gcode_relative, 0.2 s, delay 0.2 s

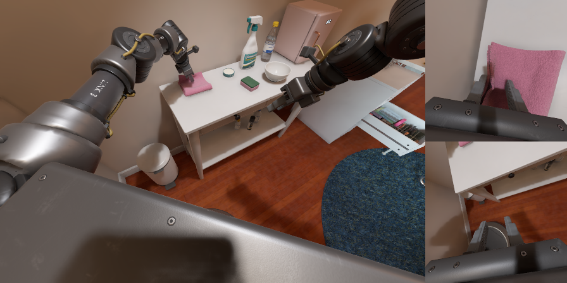R 508 -84 1000, 15 43 -89, 67 -70 -23, 35. L 815 348 850, 45 -2 -89, -69 -64 -34, 40. Camera 119 19 1322, 53 15 -83, 27 -96 0

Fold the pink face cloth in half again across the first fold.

T2 G91 G1 X-15.9 Y8.5 Z26.6
